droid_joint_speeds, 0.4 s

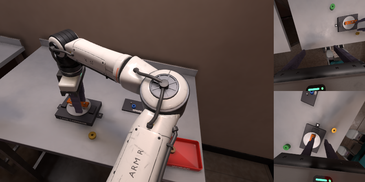R joints 111 14 -101 86 -69 86 -35, 462 -26 983, 0 0 -100, -97 -24 0, 44. L joints -21 135 47 101 134 -96 40, 381 269 1147, 0 0 -100, 0 -100 0, 128. Torso joints 323. Base. Camera 126 -269 1470, 69 7 -72, 21 -97 10

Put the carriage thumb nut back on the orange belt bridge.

[-0.06, 0.52, -0.10, 0.88, -0.22, -0.21, -0.41, 0.65, 0.00, 0.00, 0.00, 0.00, 0.00, 0.00, 0.00, 0.00, -0.001, 0.000, 0.000, 0.000]
